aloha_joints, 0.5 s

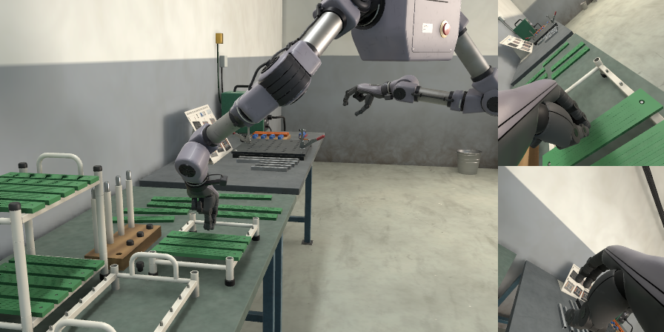R joints -36 26 136 9 -22 9, 395 -282 350, 62 11 -78, 74 24 63, 43, tips 15 18 124, 23 76 125, 5 76 125, -11 40 66, -27 38 59. L joints -28 56 85 99 -47 -83, 253 516 92, -2 4 -100, -60 80 5, 0, tips 15 -45 123, 21 -52 126, 5 -47 123, -12 -42 57, -27 -38 53. Torso joints 679. Base. Camera -844 1331 556, 73 -64 -21, -66 -75 0
[-0.488, 0.977, 1.488, 1.721, -0.820, -1.449, 0.00, 0.015, -0.045, 0.123, 0.021, -0.052, 0.126, 0.005, -0.047, 0.123, -0.012, -0.042, 0.057, -0.027, -0.038, 0.053, -0.620, 0.457, 2.380, 0.154, -0.382, 0.152, 0.45, 0.015, 0.018, 0.124, 0.023, 0.076, 0.125, 0.005, 0.076, 0.125, -0.011, 0.040, 0.066, -0.027, 0.038, 0.059, 0.679, 0.000, 0.000, 0.000]

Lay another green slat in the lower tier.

[-0.529, 1.030, 1.529, 1.762, -0.786, -1.429, 0.00, 0.015, -0.043, 0.122, 0.021, -0.051, 0.125, 0.005, -0.050, 0.125, -0.012, -0.042, 0.057, -0.027, -0.040, 0.050, -0.619, 0.456, 2.380, 0.156, -0.383, 0.149, 0.45, 0.015, 0.018, 0.124, 0.023, 0.077, 0.125, 0.005, 0.076, 0.126, -0.011, 0.040, 0.066, -0.027, 0.037, 0.060, 0.679, 0.000, 0.000, 0.000]
